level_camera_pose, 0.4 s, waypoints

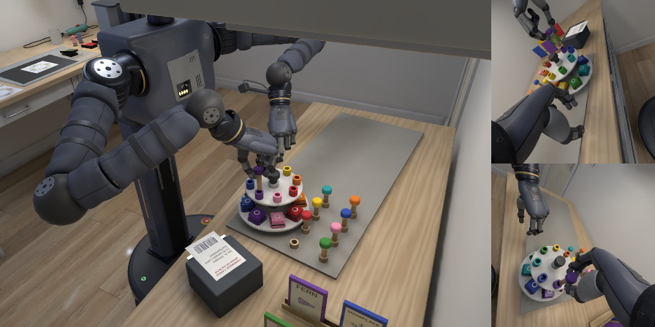R 10 504 683, 3 100 3, 93 -3 36, 16, tips 15 31 124, 24 62 125, 7 60 125, -10 43 56, -22 41 51. L 64 604 908, 0 100 0, -1 0 100, 41, tips 16 -19 124, 23 -74 125, 6 -75 125, -10 -41 66, -22 -38 59. Base. Camera 1479, -2 58 82, 100 4 0
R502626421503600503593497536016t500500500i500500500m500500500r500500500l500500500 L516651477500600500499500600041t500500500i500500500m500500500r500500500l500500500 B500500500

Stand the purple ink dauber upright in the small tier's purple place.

R502626421501600503593498536001t503516495i498490497m500494497
